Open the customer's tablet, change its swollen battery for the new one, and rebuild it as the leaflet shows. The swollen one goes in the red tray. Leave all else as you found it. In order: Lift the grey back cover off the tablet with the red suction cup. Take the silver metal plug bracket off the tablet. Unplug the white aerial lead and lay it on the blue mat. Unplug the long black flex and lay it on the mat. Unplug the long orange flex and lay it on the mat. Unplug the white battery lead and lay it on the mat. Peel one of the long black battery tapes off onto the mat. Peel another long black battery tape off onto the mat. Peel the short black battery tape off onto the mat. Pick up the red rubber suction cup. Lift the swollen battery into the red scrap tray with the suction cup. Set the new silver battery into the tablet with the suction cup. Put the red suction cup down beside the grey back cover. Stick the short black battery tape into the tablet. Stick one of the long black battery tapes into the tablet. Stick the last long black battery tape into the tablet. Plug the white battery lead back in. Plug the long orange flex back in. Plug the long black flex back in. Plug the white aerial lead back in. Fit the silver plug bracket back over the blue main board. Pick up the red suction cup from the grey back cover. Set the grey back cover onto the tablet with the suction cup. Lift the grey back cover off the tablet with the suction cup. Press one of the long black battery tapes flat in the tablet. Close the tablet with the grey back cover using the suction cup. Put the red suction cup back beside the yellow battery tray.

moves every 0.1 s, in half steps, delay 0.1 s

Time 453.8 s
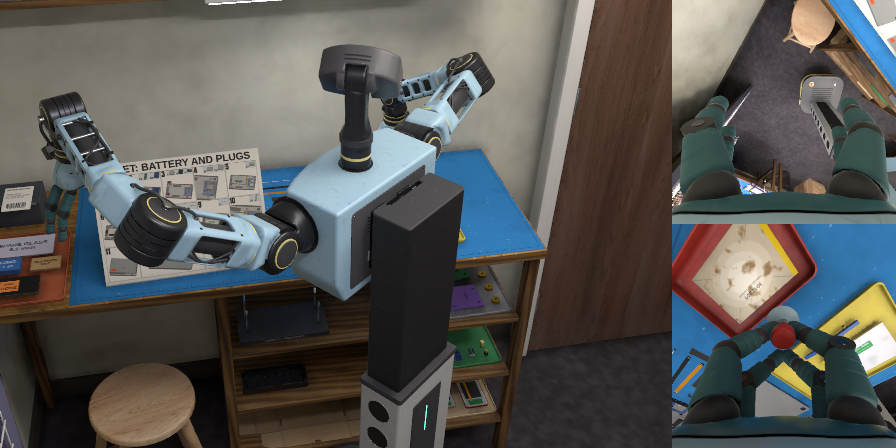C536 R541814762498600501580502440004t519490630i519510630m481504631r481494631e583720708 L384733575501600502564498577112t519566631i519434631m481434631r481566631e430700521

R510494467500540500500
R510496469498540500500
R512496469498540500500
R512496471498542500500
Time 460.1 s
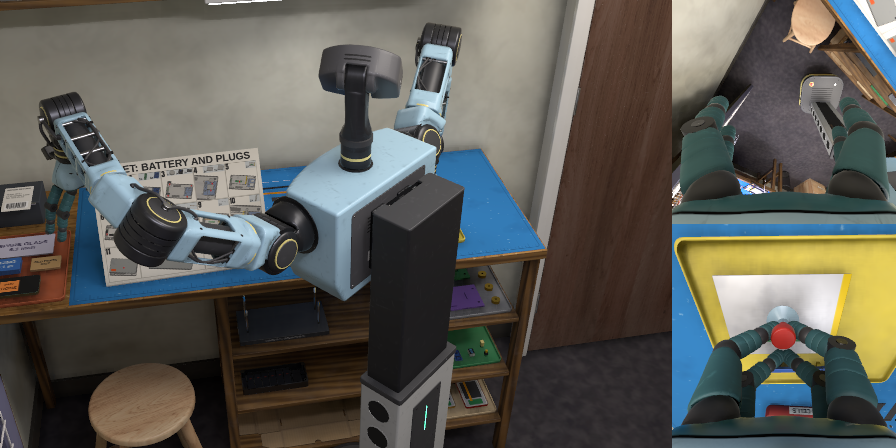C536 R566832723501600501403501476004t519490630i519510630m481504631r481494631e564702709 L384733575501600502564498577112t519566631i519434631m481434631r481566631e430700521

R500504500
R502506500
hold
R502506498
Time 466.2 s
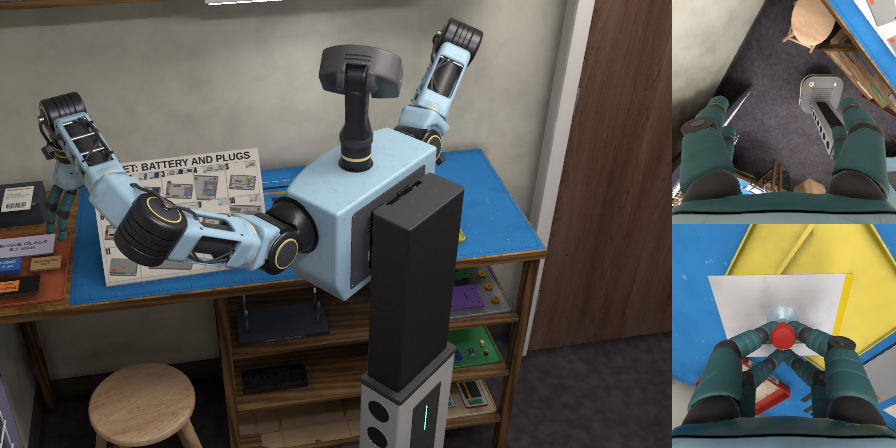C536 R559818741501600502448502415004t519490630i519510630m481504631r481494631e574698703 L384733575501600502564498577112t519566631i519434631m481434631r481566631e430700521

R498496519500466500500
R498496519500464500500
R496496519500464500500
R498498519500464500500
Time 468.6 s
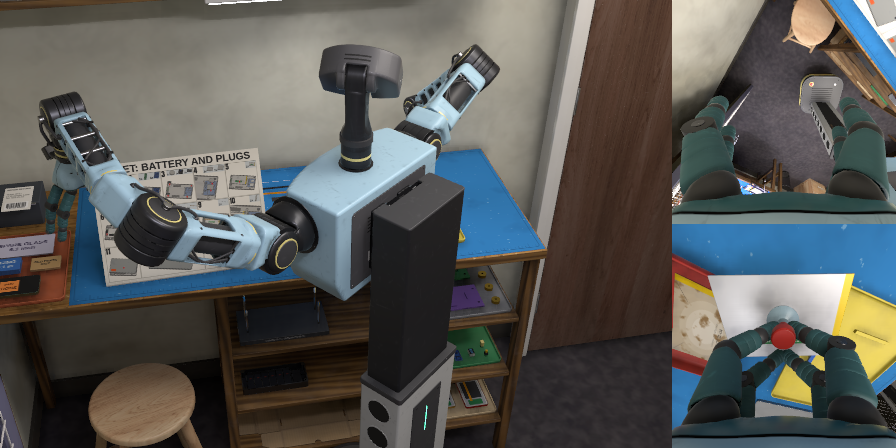C536 R558822761499600501561502421004t519490630i519510630m481504631r481494631e585718706 L384733575501600502564498577112t519566631i519434631m481434631r481566631e430700521

R507504515502466500500
R505504515502468500500
R505504513502474500500
R504502509500480500500
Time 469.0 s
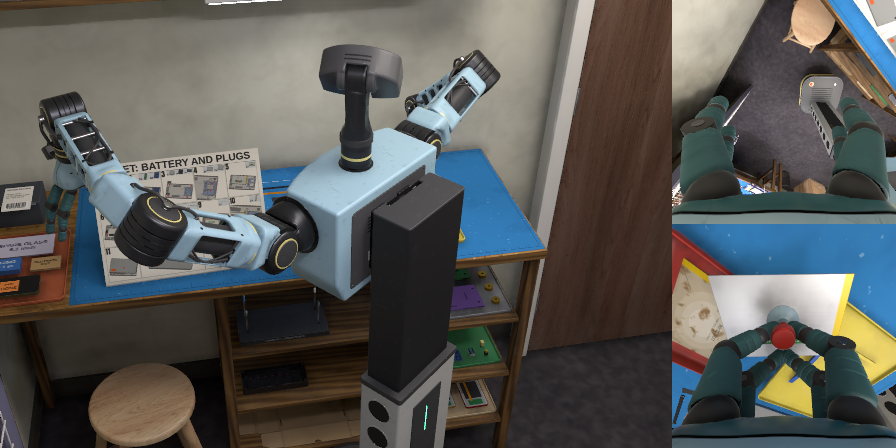C536 R559823764499600501575502434004t519490630i519510630m481504631r481494631e586721707 L384733575501600502564498577112t519566631i519434631m481434631r481566631e430700521

R503500505
hold
hold
hold
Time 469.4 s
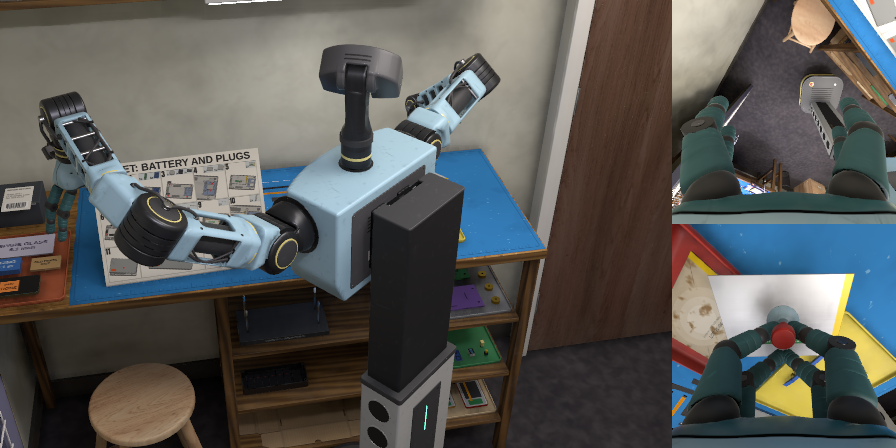C536 R559824765499600501580502440004t519490630i519510630m481504631r481494631e586722707 L384733575501600502564498577112t519566631i519434631m481434631r481566631e430700521

R502498498
B501500506
R502498498500498500500 B502501516
B504501527
B505502538
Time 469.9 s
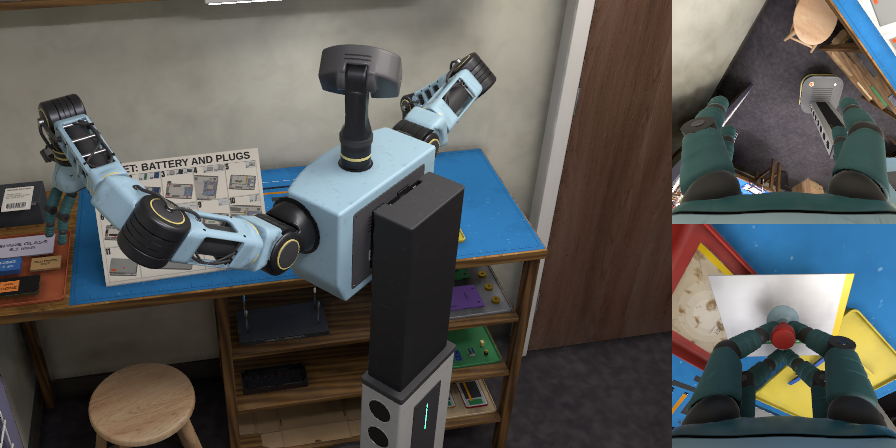C536 R551824766499600501582502443004t519490630i519510630m481504631r481494631e581723710 L384732570501600502561498579112t519566631i519434631m481434631r481566631e432699518

B507502548
B508503558
B509503566
B510504572
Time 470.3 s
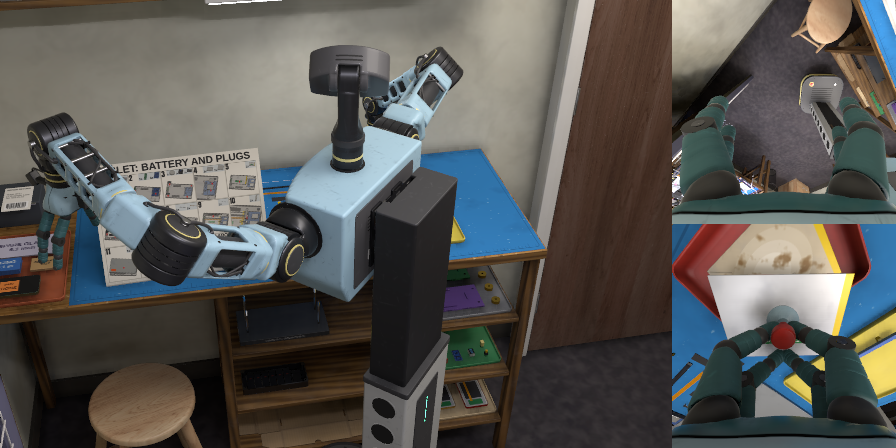C536 R520824770499600500591501458004t519490630i519510630m481504631r481494631e558723719 L387733549501600502547498588112t519566631i519434631m481434631r481566631e443700505

B511504576
B511504580
B511504582
B511504581
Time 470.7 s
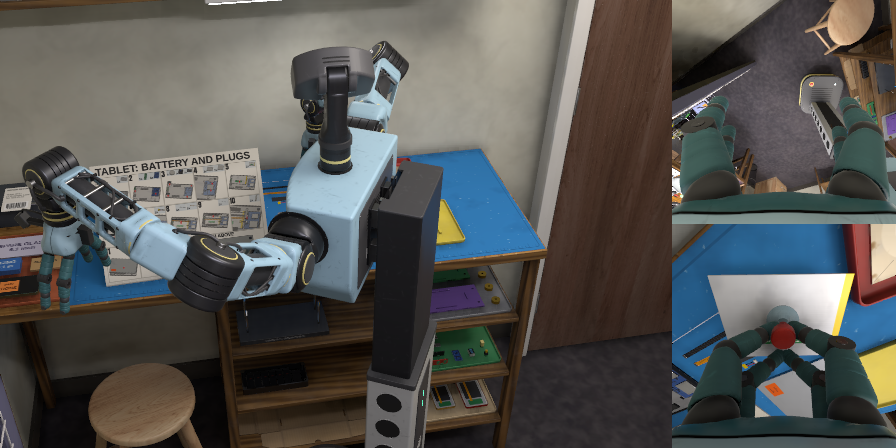C536 R475824766499600500598501480004t519490630i519510630m481504631r481494631e524723725 L396733520500600502526498597112t519566631i519434631m481434631r481566631e461700490

B511504579
B510504576
B509504571
B509503564
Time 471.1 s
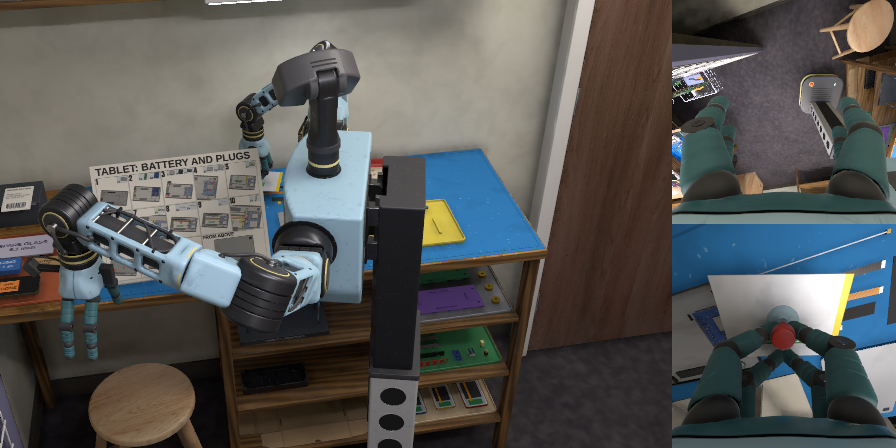C536 R434824752499600500600501502004t519490630i519510630m481504631r481494631e491723723 L412733495500600502504498600112t519566631i519434631m481434631r481566631e481700480

B508503556
B507502547
B505502536
B503501525
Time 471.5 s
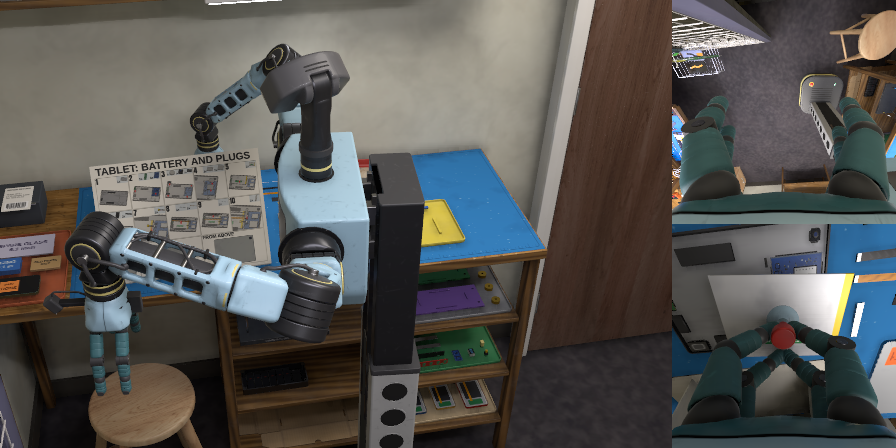C536 R410824739499600500599501516004t519490630i519510630m481504631r481494631e470723718 L424733481500600502489498599112t519566631i519434631m481434631r481566631e495700477

B502501513
B503496506
B508486505
B515475509
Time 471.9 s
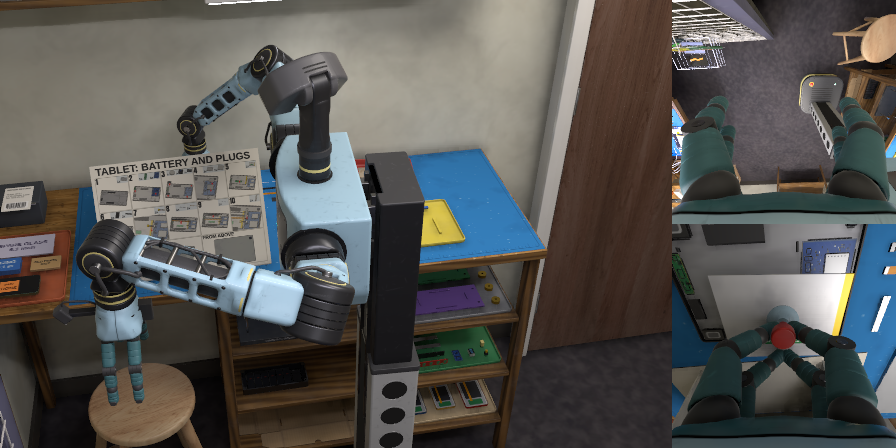C536 R404823737498600500598502519004t519490630i519510630m481504631r481494631e465723719 L427733479499600502486497599112t519566631i519434631m481434631r481566631e497700478

B519470510
B516475509
B508487504
hold
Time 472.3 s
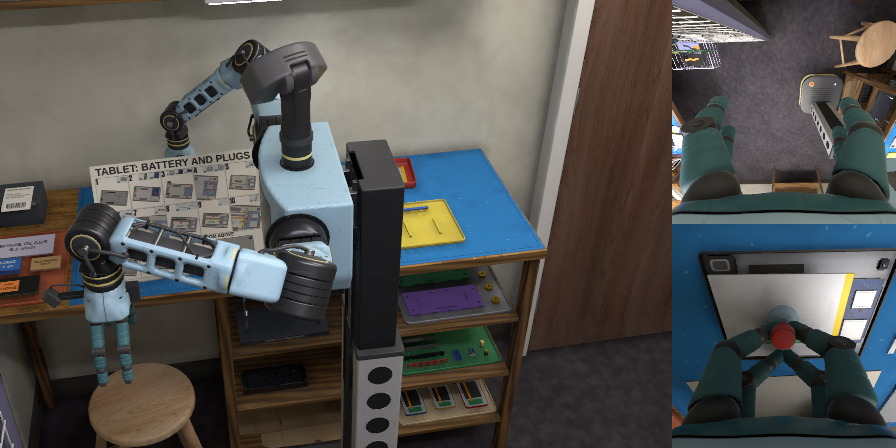C536 R391826746499600499598501521004t519490630i519510630m481504631r481494631e454723727 L419732490500600501484499599112t519566631i519434631m481434631r481566631e492700487

hold
hold
hold
hold
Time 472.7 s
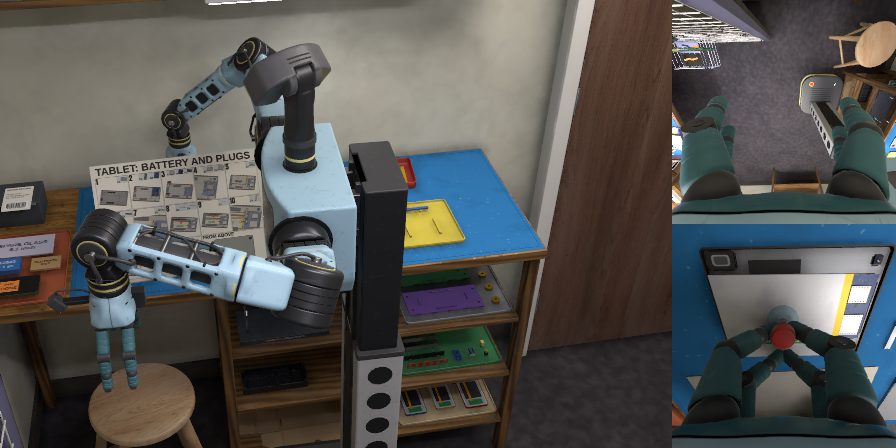C536 R394823743498600500598502521004t519490630i519510630m481504631r481494631e455723726 L423733486499600502484497599112t519566631i519434631m481434631r481566631e492700486

hold
hold
hold
Rt500521489i500466475
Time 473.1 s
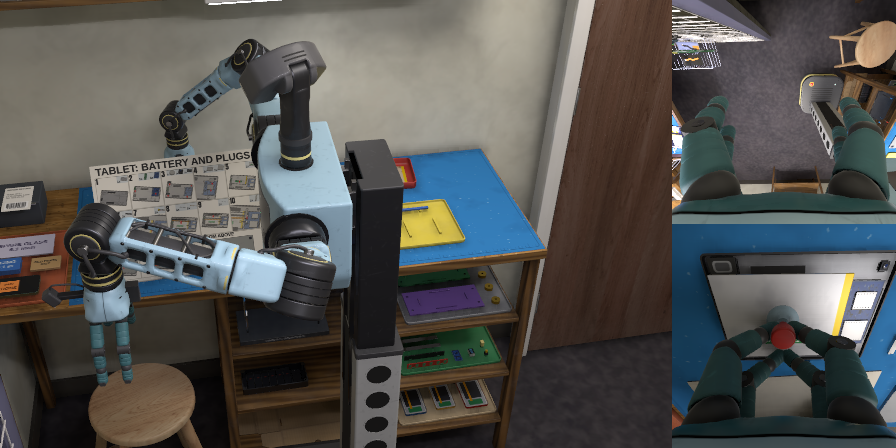C536 R393824744499600500598501521004t519490630i519510630m481504631r481494631e455722727 L421733488499600502484498599112t519566631i519434631m481434631r481566631e492700487

hold
hold
hold
hold
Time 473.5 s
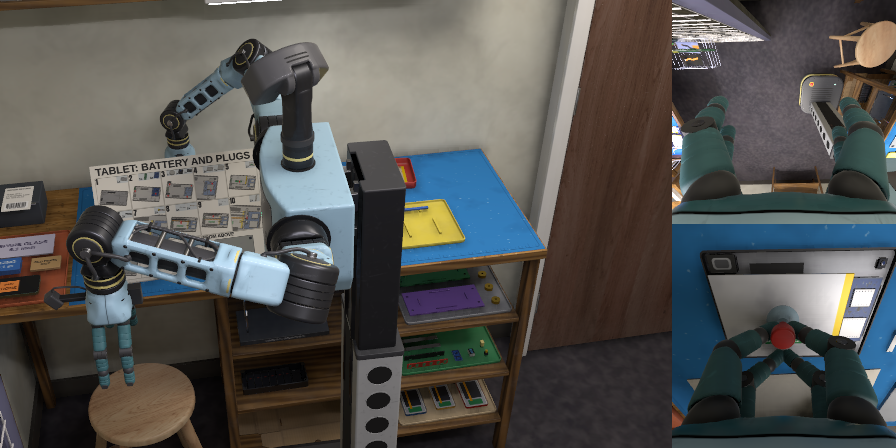C536 R393824744499600500598501521004t519490630i519510630m481504631r481494631e455723727 L421733488500600502484498599112t519566631i519434631m481434631r481566631e492700487

hold
hold
hold
hold
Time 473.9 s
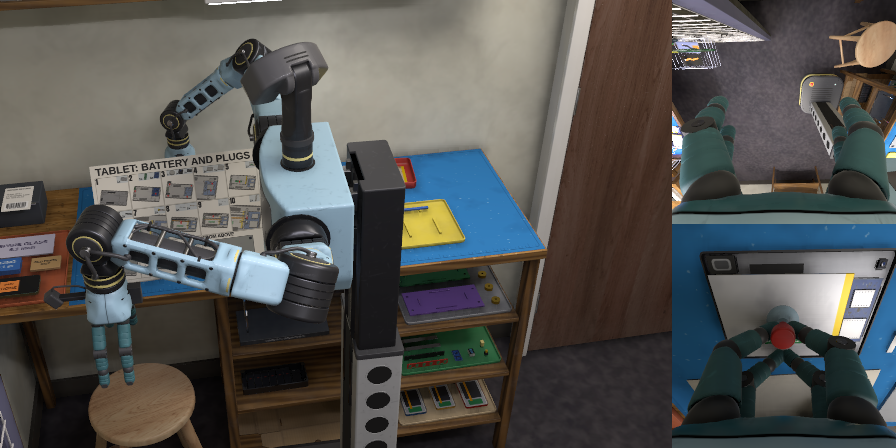C536 R393824744499600500598501521004t519490630i519510630m481504631r481494631e455723727 L421733488499600502484498599112t519566631i519434631m481434631r481566631e492700487

R501500498
R500510497
R499522494
R499530492
R499534489
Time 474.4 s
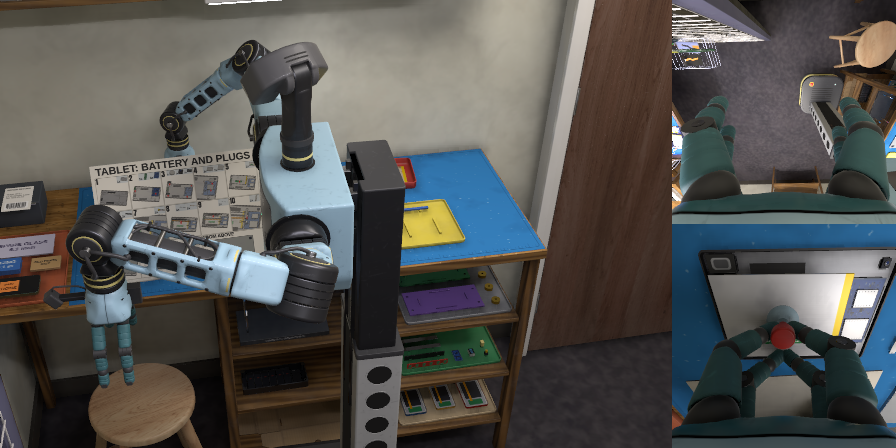C536 R393827743499600500598501521004t519490630i519510630m481504631r481494631e454725727 L421733488499600502484498599112t519566631i519434631m481434631r481566631e492700487

R496534489
R497532490
R498522493
R501510496
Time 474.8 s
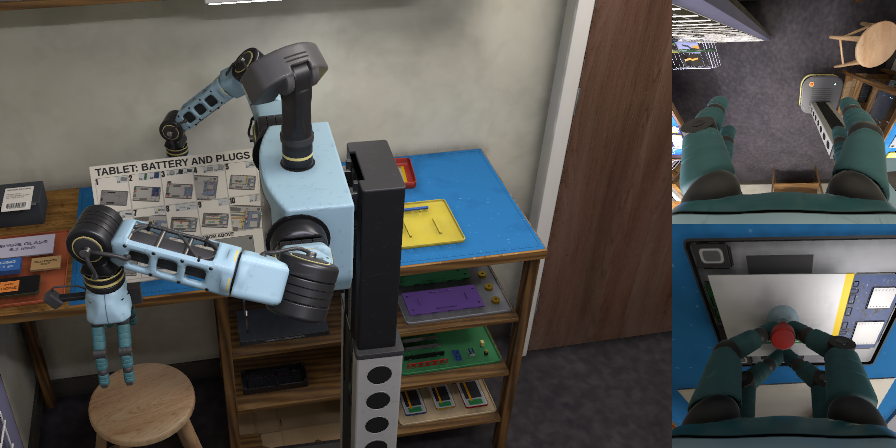C536 R392832742499600500598501521004t519490630i519510630m481504631r481494631e454731728 L421733488499600502484498599112t519566631i519434631m481434631r481566631e492700487

hold
hold
hold
hold
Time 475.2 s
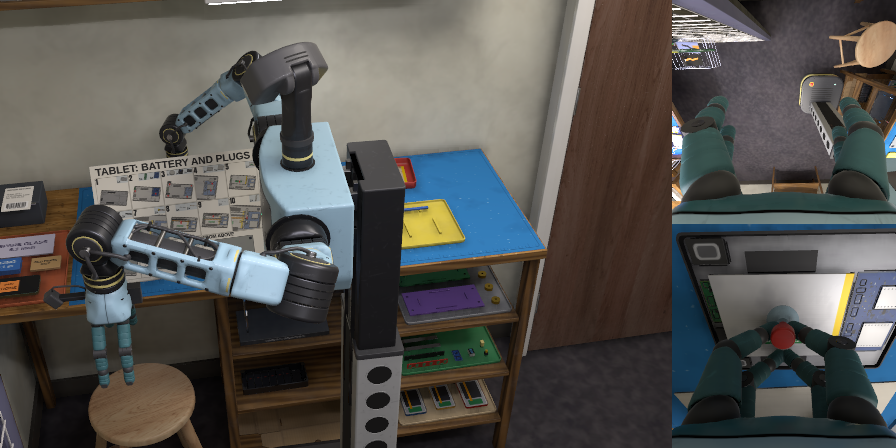C536 R392833742499600500598501521004t519490630i519510630m481504631r481494631e454731728 L421733488499600502484498599112t519566631i519434631m481434631r481566631e492700487

R501500498
hold
R503502500
hold
R503502500
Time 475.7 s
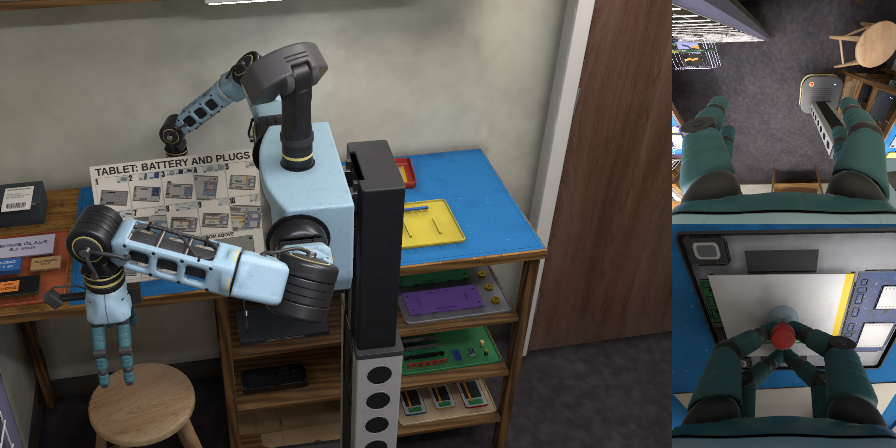C536 R392833742499600500598501521004t519490630i519510630m481504631r481494631e454732728 L421733488500600502484498599112t519566631i519434631m481434631r481566631e492700487

hold
R501502498
hold
R501502498
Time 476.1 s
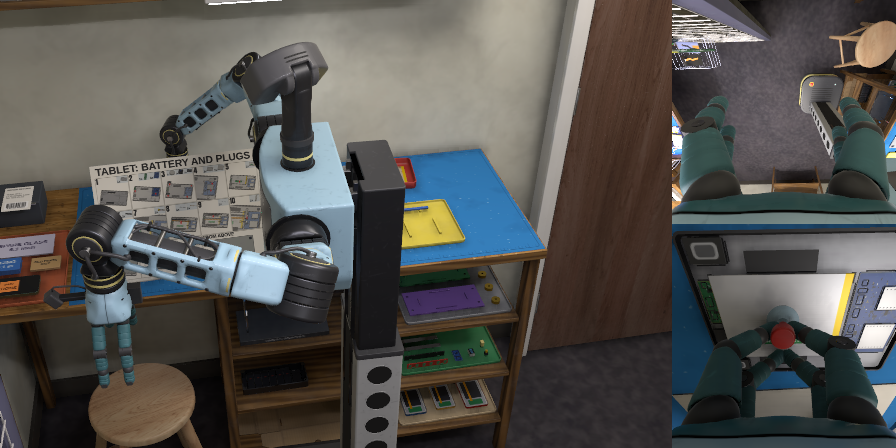C536 R392834742499600500598501521004t519490630i519510630m481504631r481494631e454732728 L421733488499600502484498599112t519566631i519434631m481434631r481566631e492700487

hold
R504502498
R503498500
hold
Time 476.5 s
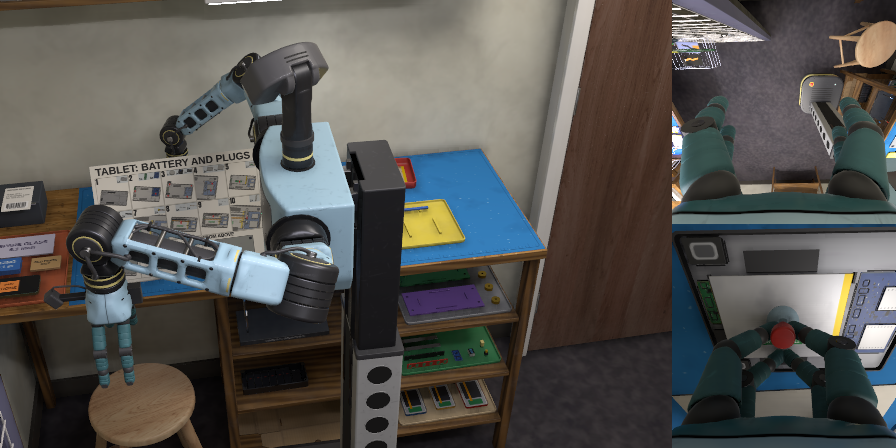C536 R392834742499600500598501521004t519490630i519510630m481504631r481494631e454733728 L421733488499600502484498599112t519566631i519434631m481434631r481566631e492700487

hold
hold
hold
hold
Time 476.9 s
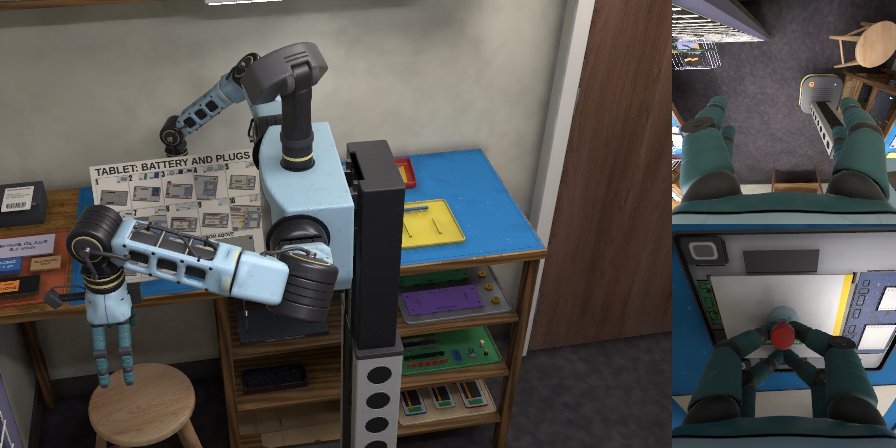C536 R392834742499600500598501521004t519490630i519510630m481504631r481494631e454732728 L421733488500600502484498599112t519566631i519434631m481434631r481566631e492700487

hold
hold
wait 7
R501500498
R501502498
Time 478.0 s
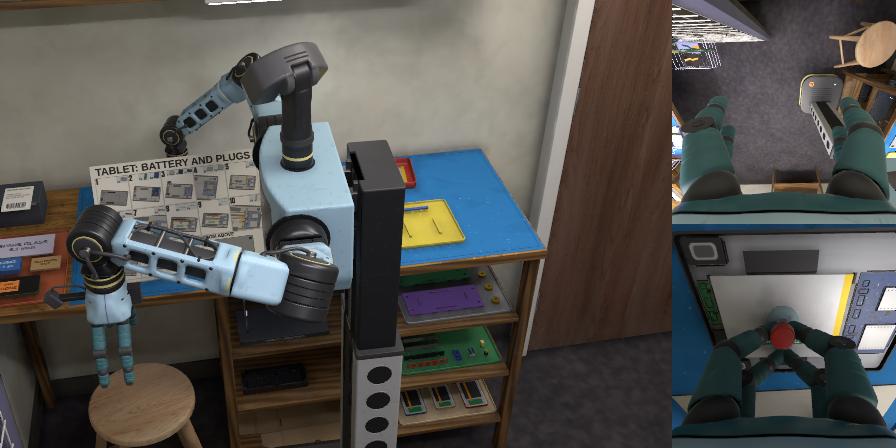C536 R392834742499600500598501521004t519490630i519510630m481504631r481494631e454733728 L421733488499600502484498599112t519566631i519434631m481434631r481566631e492700487

hold
R503502500
R503498500
hold
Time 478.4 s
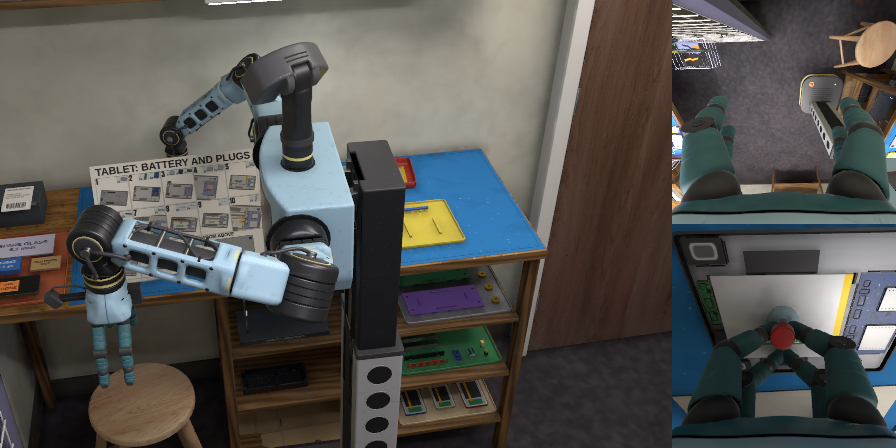C536 R392835742499600500598501521004t519489630i519510630m481504631r481494631e454733728 L421733488499600502484498599112t519566631i519434631m481434631r481566631e492700487

hold
hold
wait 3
R503500500
R503504500
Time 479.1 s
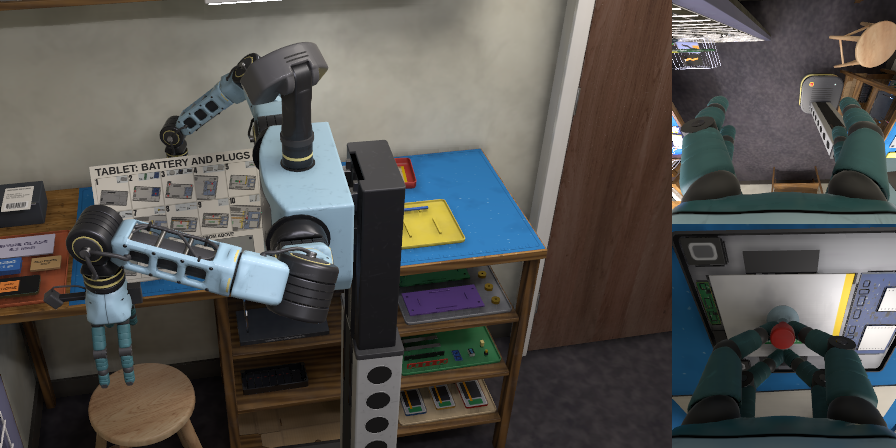C536 R392834742499600500598501521004t519489630i519510630m481504631r481494631e454733728 L421733488499600502484498599112t519566631i519434631m481434631r481566631e492700487

R503506500
R501506498
hold
hold
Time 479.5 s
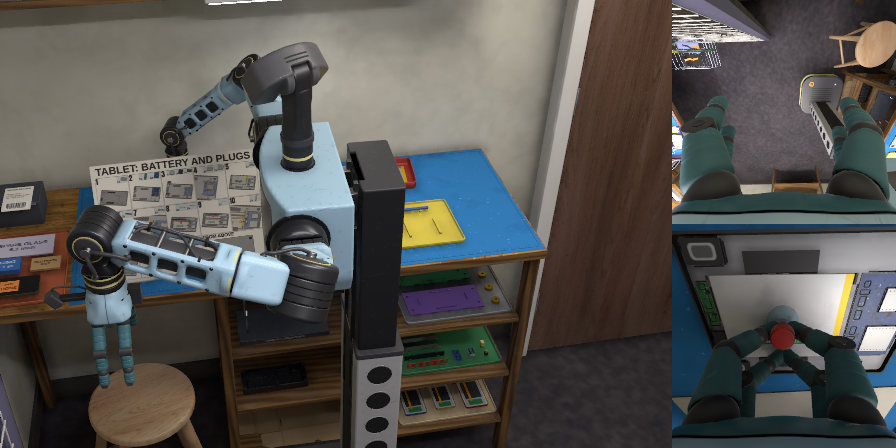C536 R392835742498600500598502521004t519490630i519509630m481504631r481494631e454734728 L421733487499600502484498599112t519566631i519434631m481434631r481566631e492700487

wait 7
R503504500
hold
R503502500
hold
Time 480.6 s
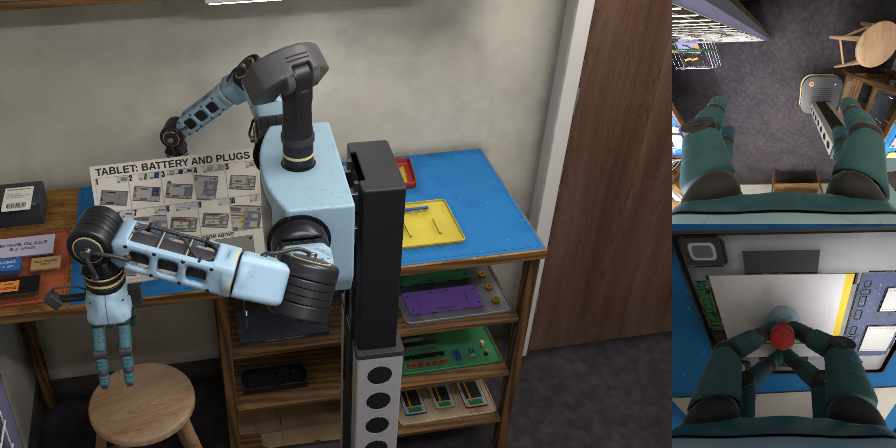C536 R392835742498600500598502521004t519489630i519509630m481504631r481494631e454734728 L421733487499600502484498599112t519566631i519434631m481434631r481566631e492699487

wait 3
R503502500498498506500
R506502499498498509500
R506500499496500512500
R507500500496500512500
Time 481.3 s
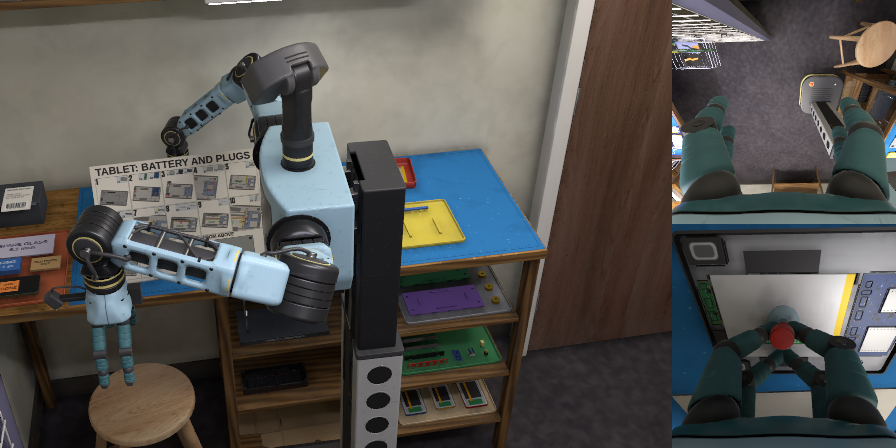C536 R392835742494600499597506522004t519489630i519509629m481504631r481494631e454731728 L421733488499600502484498599112t519566631i519434631m481434631r481566631e492700487

R507500500497500513500
R507500500497500513500
R507502500497500513500t500522488i500467477
R506500499497500513500
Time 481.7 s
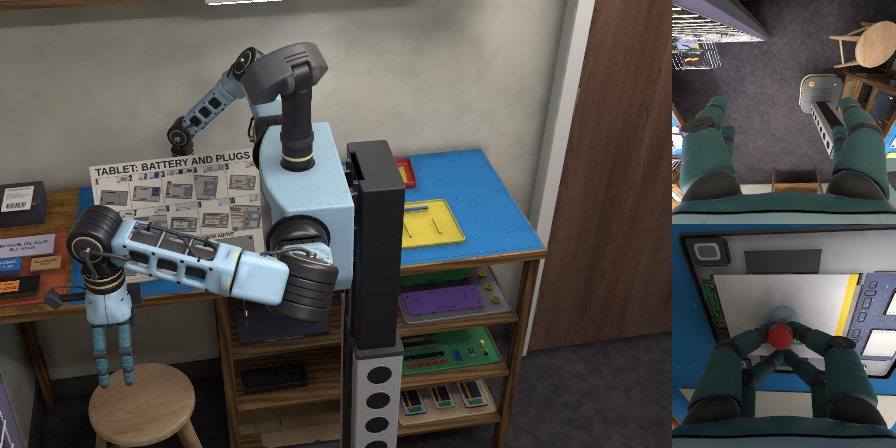C536 R392835742487599498597513522004t519489630i519509629m481504631r481494631e455727727 L421733488500600502484498599112t519566631i519434631m481434631r481566631e492700487

R507500500497500513500
R507500500497500513500
R507500500497500513500
R507500500497500513500i501469479
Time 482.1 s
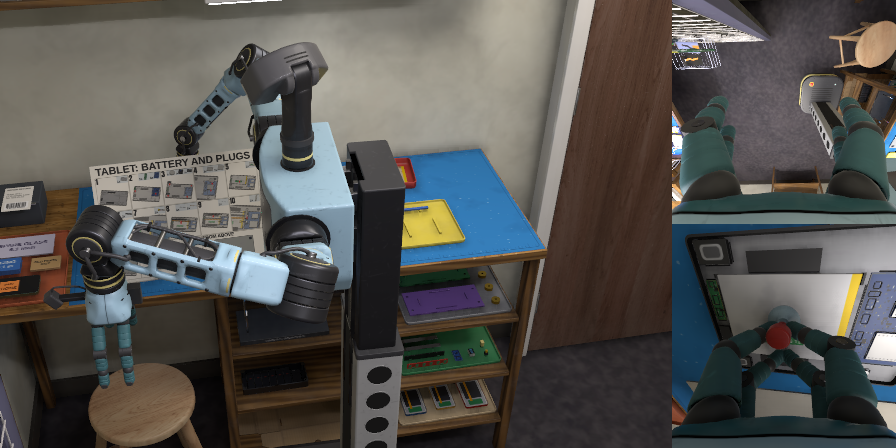C536 R393834742481598497596520522004t519488630i519508629m481504631r481494631e456725727 L421733488500600502484498599112t519566631i519434631m481434631r481566631e492700487

R507502500497500513500
R507500500497500513500
R507500500497502513500
R507500500497502513500
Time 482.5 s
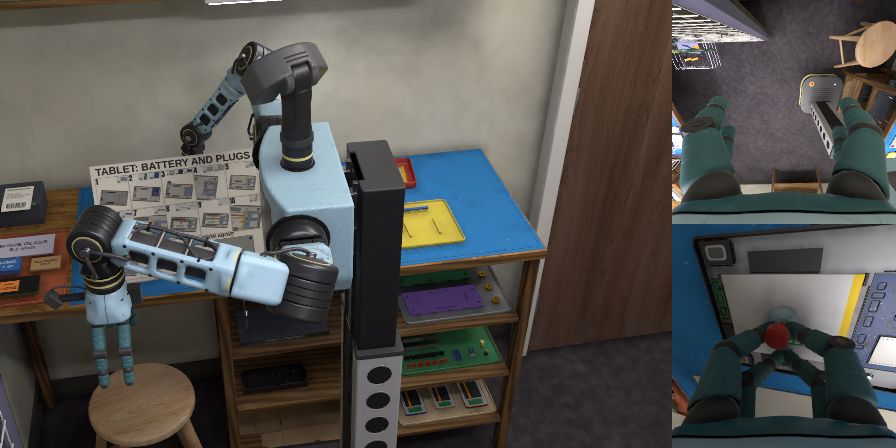C536 R393834742473596496594527522004t519488630i519508629m481504631r481494631e457724727 L421733488500600502484498599112t519566631i519434631m481434631r481566631e492700487

R507500500497500513500
R507502500497500513500
R507502500497500513500
R509500502497500513500t500524487i501471481
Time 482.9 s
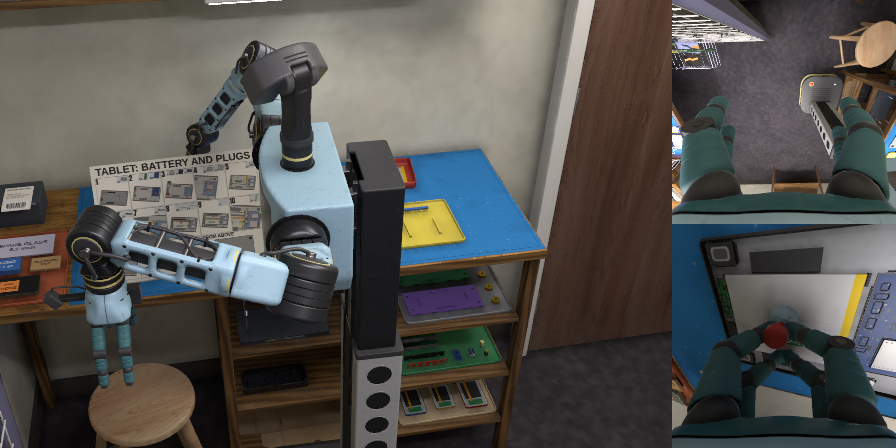C536 R394834742467594494592534521003t519487631i519507628m481504631r481494631e459724728 L421733488500600502484498599112t519566631i519434631m481434631r481566631e492700487

R509500502497500513500
R509500502496500515500
R507502500496502515500
R507502500496502512500
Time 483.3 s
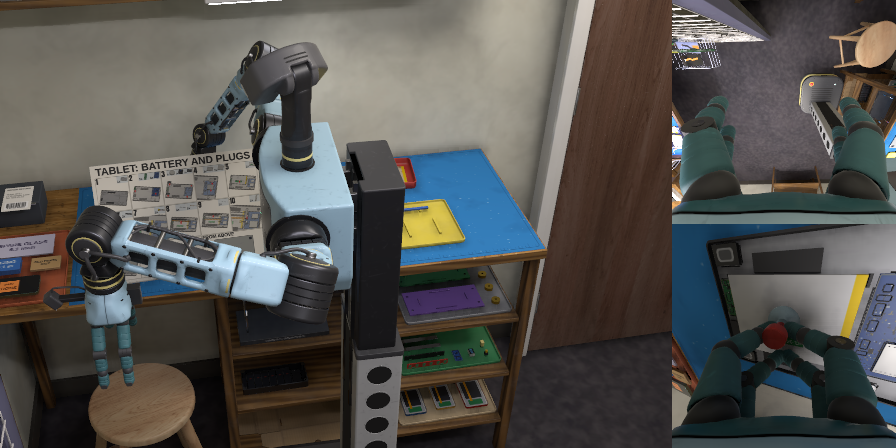C536 R395833742459591493589542521003t519488630i519507628m481504631r481494631e463725728 L421733487500600502484498599112t519566631i519434631m481434631r481566631e492700487

R506502499498500509500t500525486i501472482
hold
R503502500499500502500
hold
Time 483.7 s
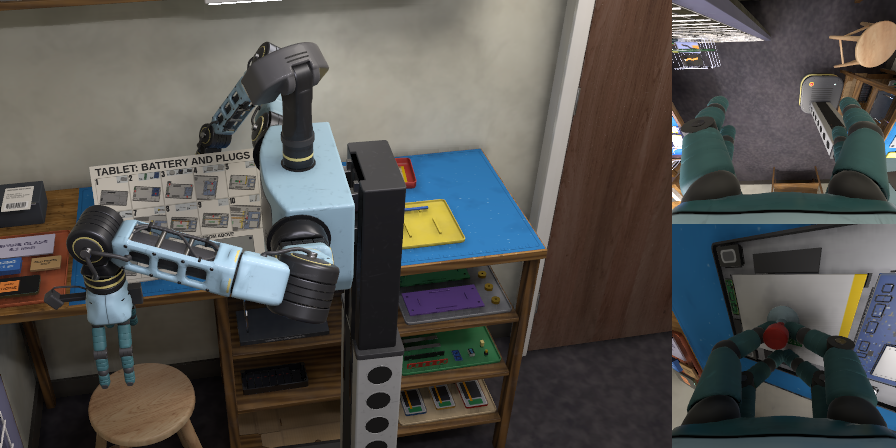C536 R395833742455589493587545520003t519488630i519507628m481504631r481494631e465725729 L421733487499600502484498599112t519566631i519434631m481434631r481566631e492699487

hold
R502498501
R503496500
R501494498
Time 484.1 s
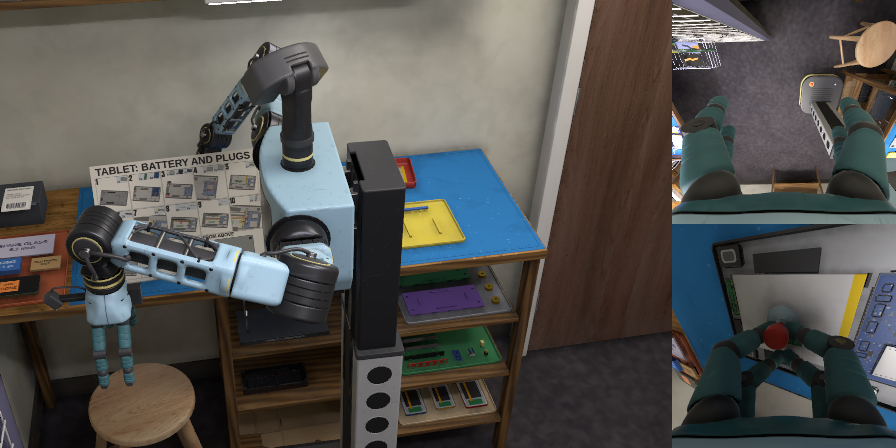C536 R395833742455589493587545520003t519488630i519507628m481504631r481494631e465725729 L421733487499600502484498599112t519566631i519434631m481434631r481566631e492700487

R501492498
R501490498
R501490498
Ri501469480
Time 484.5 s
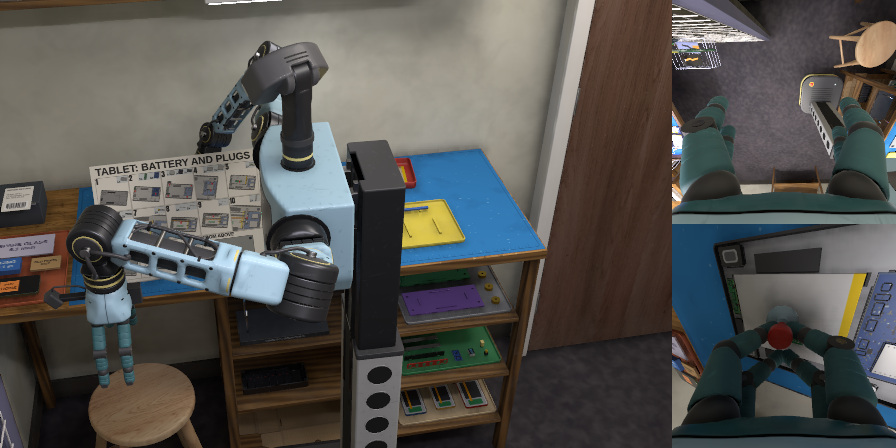C536 R395832742455589492587545520003t519489630i519509630m481504631r481494631e465724729 L421733488500600502484498599112t519566631i519434631m481434631r481566631e492699487

hold
Ri501468479
hold
hold
